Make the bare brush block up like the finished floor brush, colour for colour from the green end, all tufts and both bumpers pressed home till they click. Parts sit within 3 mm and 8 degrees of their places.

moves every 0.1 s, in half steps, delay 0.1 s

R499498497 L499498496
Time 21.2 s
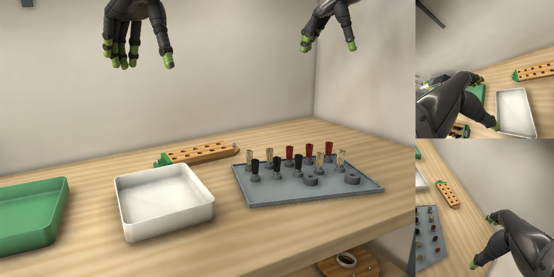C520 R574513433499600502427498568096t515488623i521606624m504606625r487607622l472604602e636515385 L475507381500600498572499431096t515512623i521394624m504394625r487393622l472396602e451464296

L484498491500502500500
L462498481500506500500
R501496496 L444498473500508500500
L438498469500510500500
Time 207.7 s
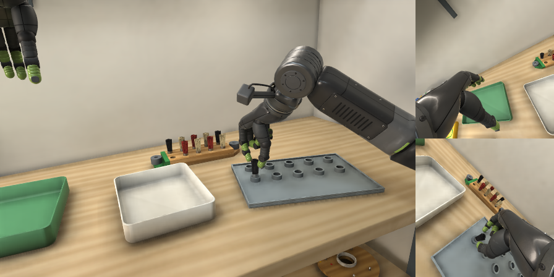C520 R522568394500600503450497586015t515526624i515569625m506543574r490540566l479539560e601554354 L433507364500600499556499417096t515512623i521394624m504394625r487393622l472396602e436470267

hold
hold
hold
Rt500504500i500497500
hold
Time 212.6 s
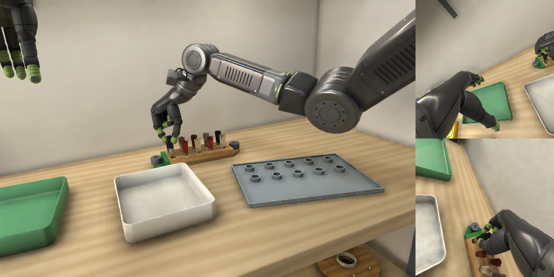C520 R473562426499600502410498543004t516534624i516560625m506545563r489543556l478542551e559530380 L433507364500600499556499417096t515512623i521394624m504394625r487393622l472396602e436470266

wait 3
R503498499
hold
R505500497
R503502497
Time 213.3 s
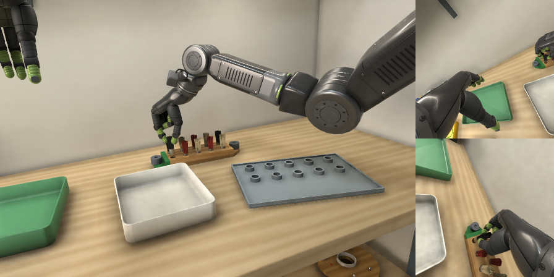C520 R473563426499600502410498543004t516534624i516560625m506545563r489543556l478542551e560531380 L433507364500600499556499417096t515512623i521394624m504394625r487393622l472396602e436470266

R503504497
R501506496
R503506497
R503508499
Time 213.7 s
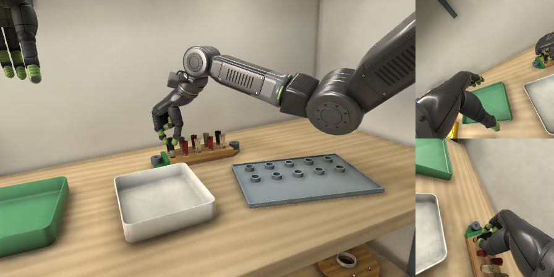C520 R473564425499600502410498543004t516534624i516560625m506545563r489543556l478542551e560531380 L433507364500600499556499417096t515512623i521394624m504394625r487393622l472396602e436470266

R503506499
R503508499
R501506498
R501508498
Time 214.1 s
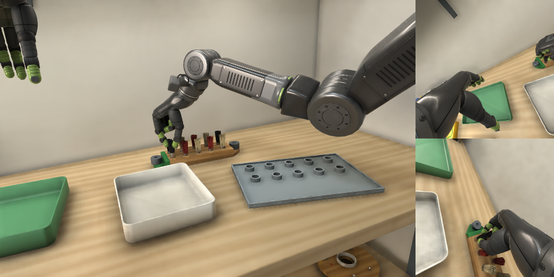C520 R474566425499600502410498543004t516534624i516560625m506545563r489543556l478542551e560532380 L433507364500600499556499417096t515512623i521394624m504394625r487393622l472396602e436470266

R501506498
R503506499
R503504499
hold
